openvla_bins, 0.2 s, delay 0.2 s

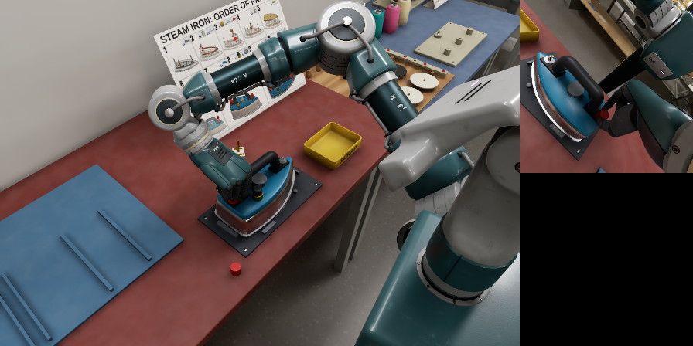R -53 43 790, 1 69 72, 91 30 -30, 6, tips 15 31 124, 16 60 126, 6 44 64, -10 42 56, -21 41 52. Base. Camera 707, 0 -69 -72

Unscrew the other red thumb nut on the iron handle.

128 128 128 128 123 122 0 128 128 128 128 128 128 128 128 128 128 128 128 128 128 128 128 128 128
